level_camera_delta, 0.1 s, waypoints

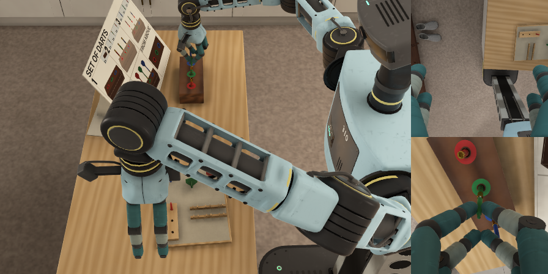R -49 1073 1221, 3 100 8, -93 0 37, 2, tips 19 -9 132, 19 9 132, -19 8 131, -19 -5 131. L -90 668 396, 0 100 0, -3 0 100, 112, tips 19 66 131, 19 -66 131, -19 -66 131, -19 66 131. Base. Camera 1194, -1 78 63, 100 1 0

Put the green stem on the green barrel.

R500503500500500500498t500503498i500495498m500497499r500503499 L500500499500500500500 B500500501
